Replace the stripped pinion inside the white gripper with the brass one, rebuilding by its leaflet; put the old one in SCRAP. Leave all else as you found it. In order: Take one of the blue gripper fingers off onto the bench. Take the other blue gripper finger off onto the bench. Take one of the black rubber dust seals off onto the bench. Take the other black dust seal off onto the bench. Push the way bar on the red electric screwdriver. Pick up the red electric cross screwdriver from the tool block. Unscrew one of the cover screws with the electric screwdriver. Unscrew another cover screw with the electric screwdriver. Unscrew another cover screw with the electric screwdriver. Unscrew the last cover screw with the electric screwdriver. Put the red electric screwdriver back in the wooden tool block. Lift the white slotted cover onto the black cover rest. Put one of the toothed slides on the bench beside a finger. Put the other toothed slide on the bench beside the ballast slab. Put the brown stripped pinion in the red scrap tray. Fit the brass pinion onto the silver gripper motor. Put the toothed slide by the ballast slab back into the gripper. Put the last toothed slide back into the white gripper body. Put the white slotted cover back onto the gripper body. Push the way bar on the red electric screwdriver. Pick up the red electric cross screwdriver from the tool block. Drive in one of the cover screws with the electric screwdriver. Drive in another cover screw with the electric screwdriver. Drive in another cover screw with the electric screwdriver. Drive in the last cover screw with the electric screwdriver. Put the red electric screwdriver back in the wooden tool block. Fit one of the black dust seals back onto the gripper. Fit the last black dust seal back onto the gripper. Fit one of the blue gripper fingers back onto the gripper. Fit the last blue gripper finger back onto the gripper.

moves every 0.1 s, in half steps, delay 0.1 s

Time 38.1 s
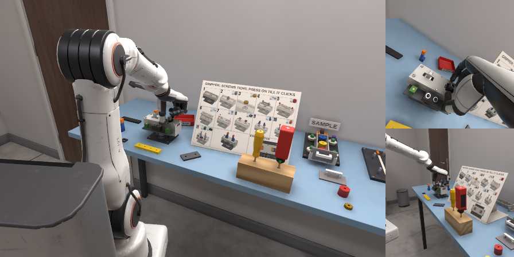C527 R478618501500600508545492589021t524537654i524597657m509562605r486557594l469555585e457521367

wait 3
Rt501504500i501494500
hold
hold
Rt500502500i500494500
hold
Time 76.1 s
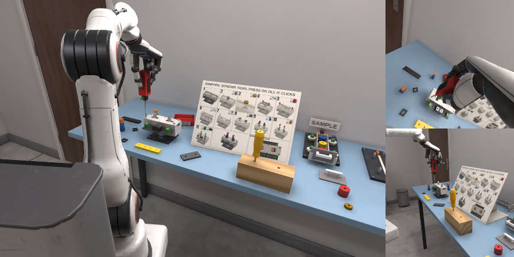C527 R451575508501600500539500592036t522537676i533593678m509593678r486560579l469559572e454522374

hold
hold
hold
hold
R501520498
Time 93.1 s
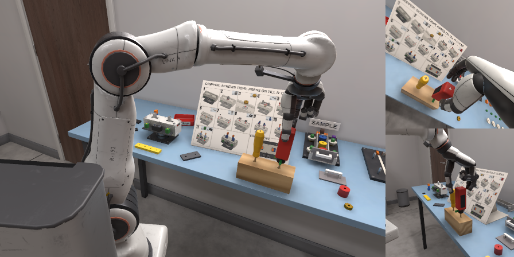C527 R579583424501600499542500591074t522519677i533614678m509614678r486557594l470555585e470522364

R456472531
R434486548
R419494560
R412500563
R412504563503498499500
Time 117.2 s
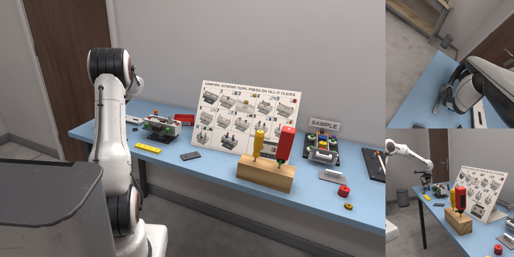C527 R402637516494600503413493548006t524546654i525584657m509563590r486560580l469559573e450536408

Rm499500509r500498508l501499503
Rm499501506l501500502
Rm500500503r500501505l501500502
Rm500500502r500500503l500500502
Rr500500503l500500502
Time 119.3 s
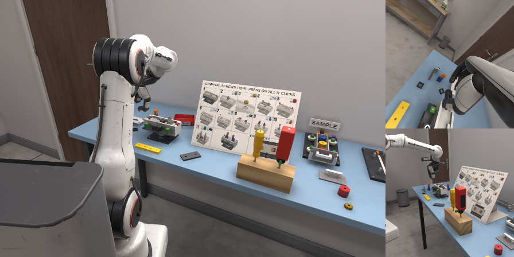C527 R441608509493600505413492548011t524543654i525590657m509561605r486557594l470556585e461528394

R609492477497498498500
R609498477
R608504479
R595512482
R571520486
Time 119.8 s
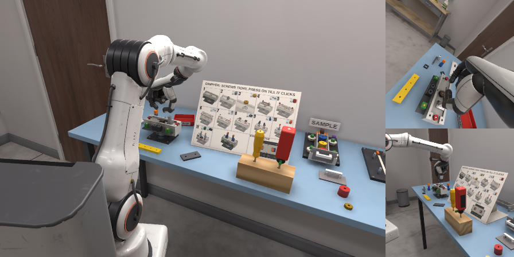C527 R470607503493600504412492547011t524543654i525590657m509561605r486557594l470556585e468529394

R543520489
R519510493
R504502498
hold
hold
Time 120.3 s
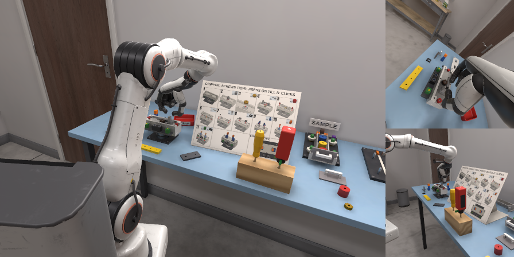C527 R478610501493600503412493547011t524543654i525590657m509561605r486557594l470556585e472530396

R498514496
R497528498
R497532498
R499524497
R499512497
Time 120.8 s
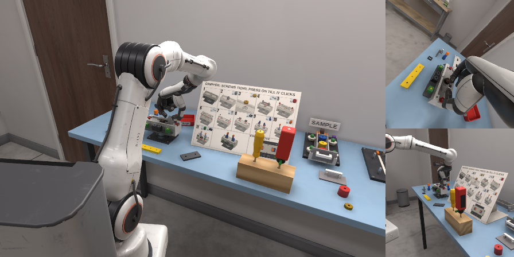C527 R477616501494600503412493547011t524543654i525590657m509561605r486557594l470556585e472531397

hold
hold
Rt500503500i500497499
Rt500505500i500494499
Ri500495500
Rt500503500i500495500
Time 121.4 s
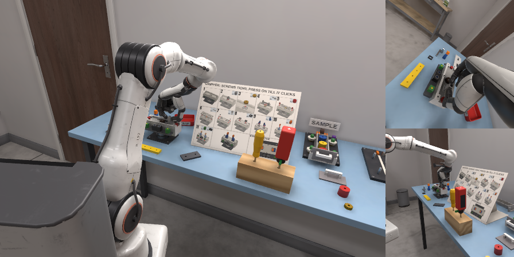C527 R477617501494600503412493547006t524547654i525587656m509561605r486557594l470556585e472531397

Rt500502500i500495500
Rt500502500i500495500
Rt500499500i500495500
Rt500498500i501495500
Ri501494499
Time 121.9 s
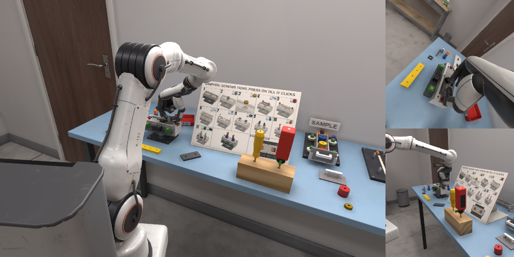C527 R477617501494600503412493547001t524549654i526581657m509561605r486557594l470556585e472531397

Rt501502499i501498498
Rt501508497i501495496m500501497r500500497l500500497
Rt501512496i501492495m500500495r500500496l501500496
Rt501512496i501490495r500500496
Rt501511496i502489495m500500495r500500496l501501496
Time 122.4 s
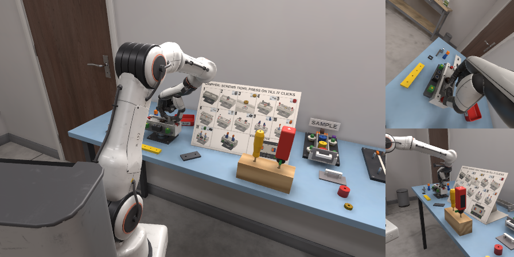C527 R477617501494600503412493547000t524550654i526578656m509562601r486557591l470556582e472531397

Rm500500496r500500496
Rm500500496r500500496l501501497
Rt502511495m500500496r500501496l500501497
R499496497m500500496r500501496l500501497
R499488497m500500496r500501496l500501497
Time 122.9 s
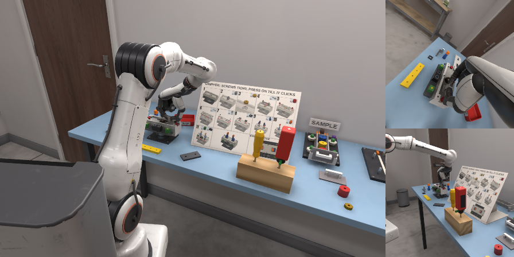C527 R477617501494600503412493547000t524550654i526578656m509562595r486557585l470557577e472531397

R501476498m500501496r499501496l500501497
R501466498
R504460493500502500500
R520464477500508500500m500501499r500502499l500501499
R539474458500516500500
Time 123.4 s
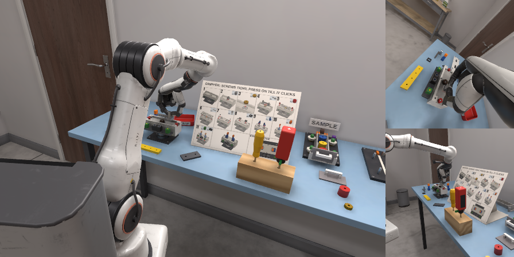C527 R479609500494600503413493550000t524550654i526578656m509563590r486558581l469559573e471529393

R557488437500524500500
R570498424500528500500r499502499
R575508420500530500500
R575514420498530499500
R573520419498530499500
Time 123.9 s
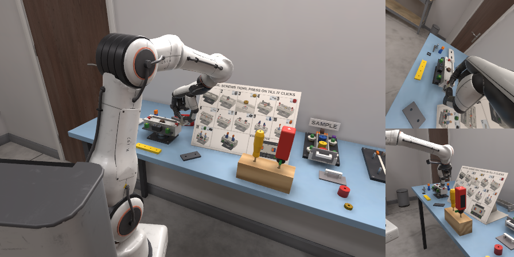C527 R495609482495600506427492568000t524550654i526578656m509564589r485561580l469560572e469524379

R572524420498530499500
R573528423498530499500
R572532425497530498500
R570538424497530498500
R568546427497530498500
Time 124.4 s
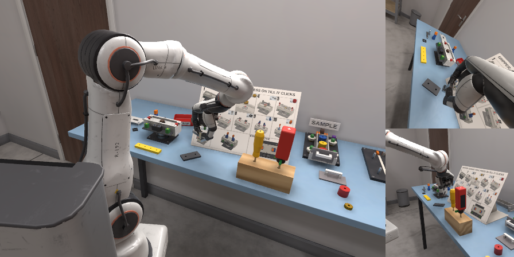C527 R515617461496600507450492586000t524550654i526578656m509564589r485561580l469560572e465522368

R560558436498530499500
R547566449497526498500
R529562466497518498500
R511552486498512496500
R502536497
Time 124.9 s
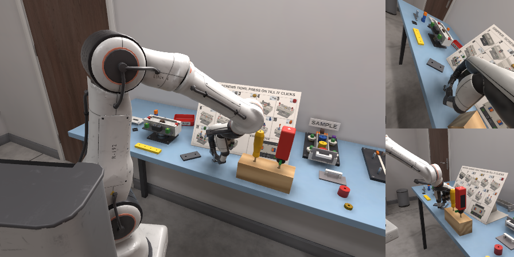C527 R527633447497600507471493596000t524550654i526578656m509564589r485561580l469560572e466522366

R500520500499500497500
R499508502
R499502502
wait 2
Rt501506497i501495497
Rt499500500i500499500
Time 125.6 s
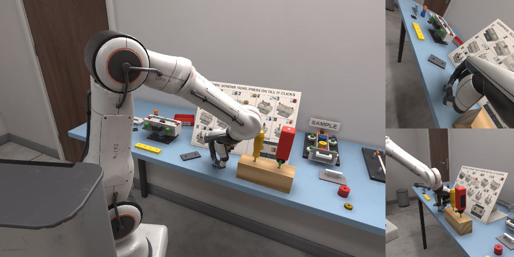C527 R527637448498600506472493596002t524548654i526579657m509564589r485561580l469560572e467522367

Rt500499500i500501500
Rt500498500i500502500
Rt501498500i500502500
Rt500497500i499503500
Rt500492500i498510500m500499506r500498505l501497503
Rt500494500m500498510l500498504
Rt500498500m500498511r500498510l501497508
Rm500500508r500499507l500499505
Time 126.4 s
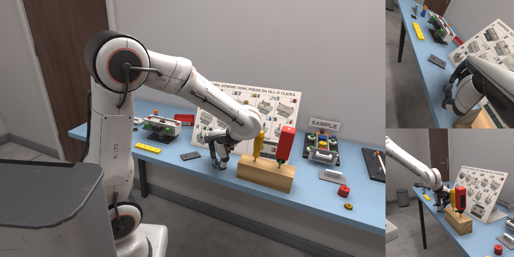C527 R527637448498600506472493596013t524541654i525589657m509562597r486559584l469557576e468522367

Rm500500503r500500505
Rm500500503r500500503l501500502
Rm500500503r500500503l501500502
Rl501500502
Rr500499502l500500502
hold
Rl501500502
Rl501499501
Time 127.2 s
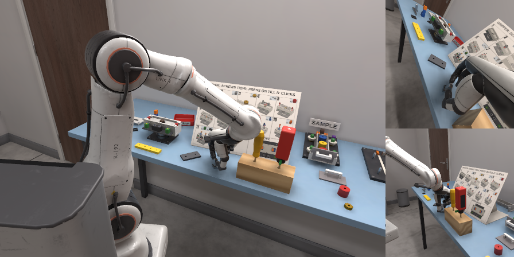C527 R527637448498600506472493596012t524543654i525590657m509561605r486557594l470556584e468522367

hold
R498500499
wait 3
R500480500t500496500i500504500
R497460501
R489444510500494500500
R477440521500486500500m500500501
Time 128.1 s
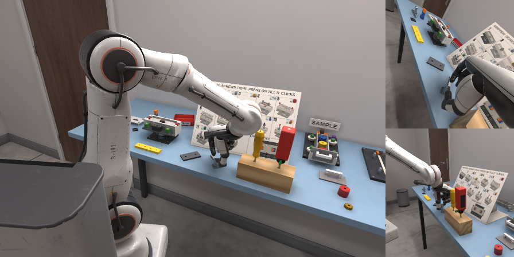C527 R527631448498600507472493596017t524540654i525594657m509562605r486557594l470555584e465522366

R461444539498478499500
R443452556498474499500
R433464564499472502500
R428470568501472503500
R429476566501474503500
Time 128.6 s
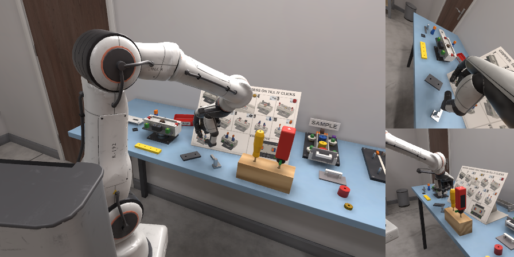C527 R514619461498600505451495587018t524539654i525594657m509562606r486557594l470555584e463522366

R427480570502472501500
R427484570502472501500
R427486570502474501500
R427488570502474501500
R427490570501472503500
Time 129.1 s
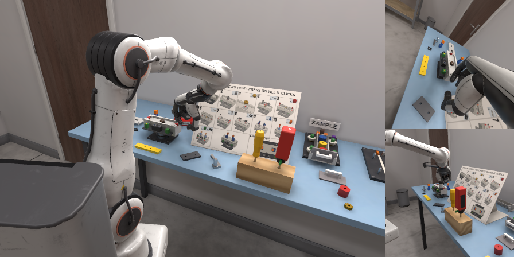C527 R492613482498600503429496570018t524539654i525594657m509562606r486557594l470555584e467523377

R427494570501472503500
R427498570502472501500
R428502568502474501500
R431506563502476501500
R448514548503480502500
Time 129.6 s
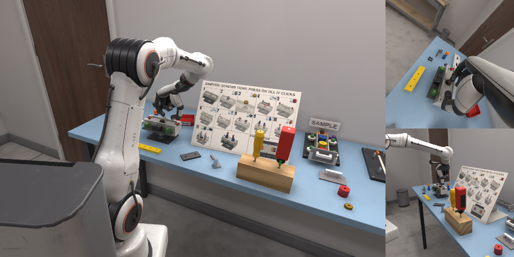C527 R474613500497600501414497551018t524539654i525594657m509562606r486557594l470555584e469528391

R466516531503486502500
R486510515
hold
R501498498502500501500
hold
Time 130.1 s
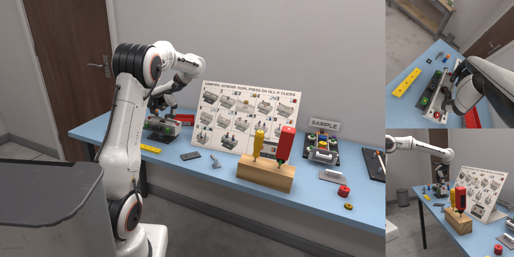C527 R468616506497600502410496543018t524539654i525594657m509562606r486557594l470555584e469532400

hold
R502512497
R502522497
R503526499
R501520498502500501500
R500516496
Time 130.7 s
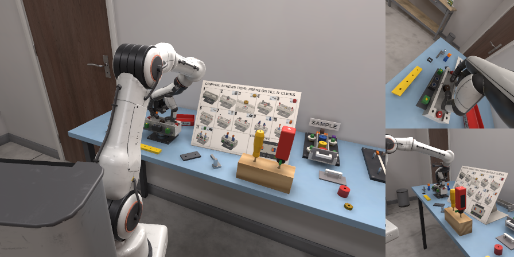C527 R469620506497600502410496543018t524539654i525594657m509562606r486557594l470555584e470532400

R501510498
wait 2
Rt499500501
Ri499499500
Rt500503501i500497500
R499504497t499505501i500495500
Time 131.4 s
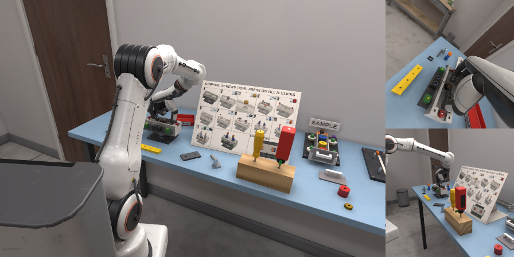C527 R469622506496600502410496544017t525540654i524593656m509562606r486557594l470555584e470532401

Rt500504501i501495500
Ri501495500
Rt500501500i500495500
Rt500502500i500495500
Rt500502500i500495500
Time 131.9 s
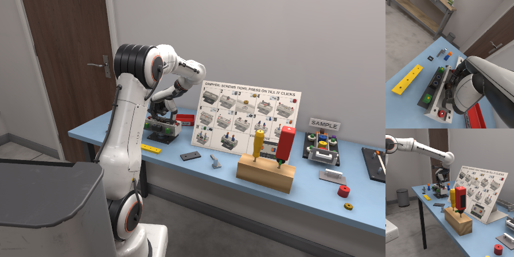C527 R469622506496600502410496543009t524544654i525586656m509562606r486557594l470555584e470532401

Rt500500501i500495501
Rt501500500i500499500m500500499
Rt501503499i501498498m500500496r500500496l500501497
Rm500499495l501501496
Rt500504499i500496499m500500495r500500496
Rm500500495r500500496l501501496
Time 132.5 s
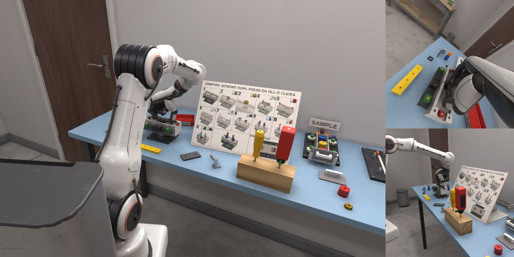C527 R469622506496600502410496543007t524545654i526584656m509561602r486557591l470556582e470532401

hold
Rt501504500m500500496r500501496l500501497
R501502498m500500496r500501496l500501497
R501494498
R499486497m500501497r500501497l500501497
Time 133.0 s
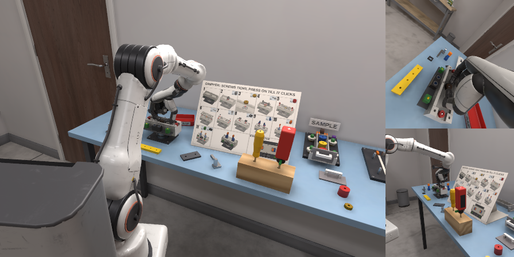C527 R469622506496600502410496543006t524545654i525584657m509562595r486558585l469558576e470532401

R499474497t500503499i500497499r500502498
R501466498500502500500t500502499i500498499m500501500r500502499l501500500
R506468506502514501500m500500502r500501501l501499502
R510476514502526501500m500500503r500500502l501499503
R514484519504534500500r500499502
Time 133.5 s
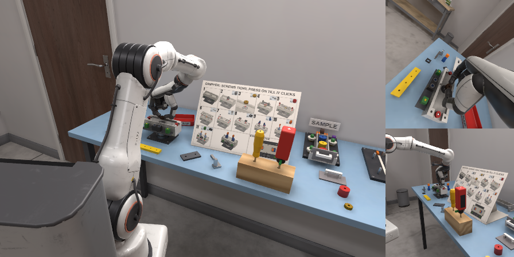C527 R469615507496600503413495550007t524545655i525584657m509562594r486559583l470558575e469531398

R518490524504538500500
R520492525507538500500
R520498527507538500500t501504499i501496498
R519498526507538500500m500500499r499501499l500500499
R519498526506538499500t501505499i501495498m500500498r499501498
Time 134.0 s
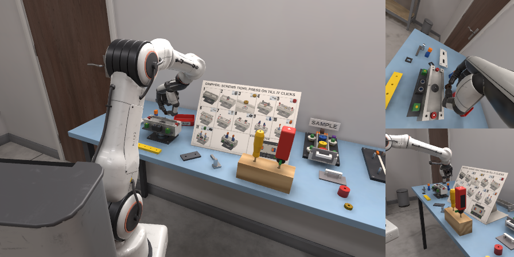C527 R474614513497600507433493574007t524545654i525584657m509562595r486559585l470557577e468529393

R519500526506538499500m500501497r499501497l500501498
R519502526508538498500t500504498
R519502526508538498500
R519502526506538499500
R519502526506538499500
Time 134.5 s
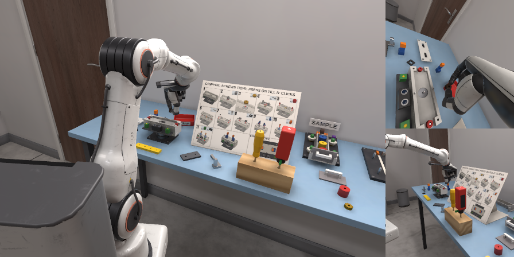C527 R480615522500599511464490593007t525545655i526583657m509563592r485560582l469558575e466527391

R517504525507538497500
R514506526507536497500
R516506527507536497500
R515506524506534499500
R512504522506530499500
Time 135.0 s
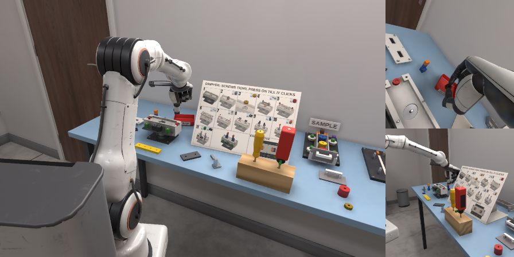C527 R485617530505599514501486599007t524545654i526583657m509563592r485560582l469558575e463528392

R510504521506530499500
R511504519506528499500
R513506520504528498500
R512510522504530498500
R514512523504534498500
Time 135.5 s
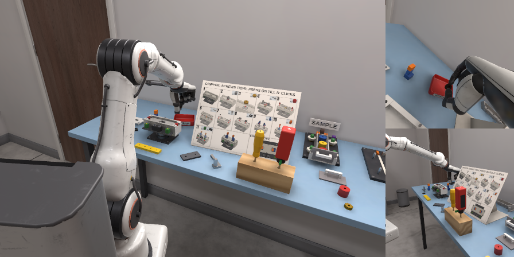C527 R489618535509598515526483595007t524545654i526583657m509563592r485560582l469558575e462529396

R515510524504536498500
R516512527504536498500
R516514527507536497500
R515516524507538497500
R514520523504538498500
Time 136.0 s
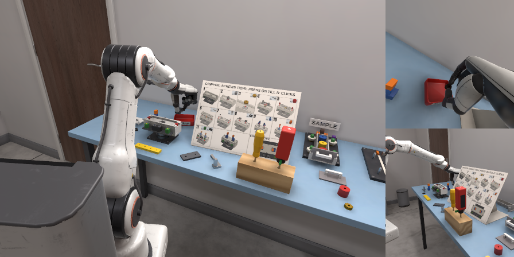C527 R494622542514598515556479580007t524545654i526583657m509563592r485560582l469558575e460534405

R512524522504540498500
R510526518504536498500
R505524510504530498500
R502518504502522497500
R500508500501510498500
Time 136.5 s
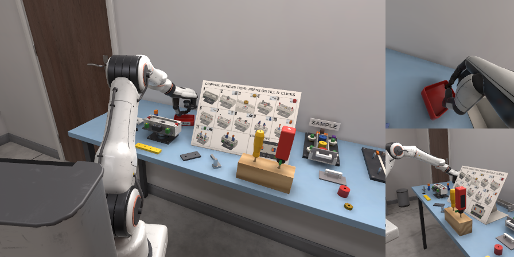C527 R497628548519597514579477557007t524545654i526583657m509563592r485560582l469558575e458542417

R501500498
Ri500497499m500500499r500501499l501500499
Rt500503499i500498499m500499501r500500501l501500501
Rm500499502r500500502l501499502
Rm500499503r500499503
